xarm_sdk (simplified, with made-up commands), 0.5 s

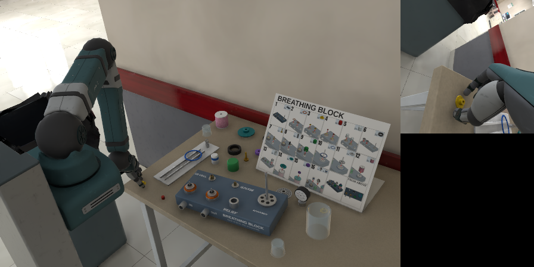R 393 232 15, 26 -17 -95, 54 84 0, 19, tips 15 23 124, 15 70 126, 6 43 74. Base. Camera -282 -839 996, 58 61 -54, 66 -74 -12
arm.set_servo_cartesian([392.8, 232.1, 15.5, -179.9, 17.8, 147.3])
arm.set_gripper_position(167)
arm.move_thumb(15.3, 23.0, 124.1)
arm.move_index(15.3, 70.2, 125.5)
arm.move_middle(6.5, 43.5, 74.3)
base.move(0.0, 0.0, 0.0)

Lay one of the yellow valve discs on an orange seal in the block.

arm.set_servo_cartesian([393.0, 232.2, 15.5, -179.9, 17.9, 147.2])
arm.set_gripper_position(91)
arm.move_thumb(15.4, 28.5, 124.1)
arm.move_index(15.4, 61.0, 125.6)
arm.move_middle(6.4, 43.5, 74.4)
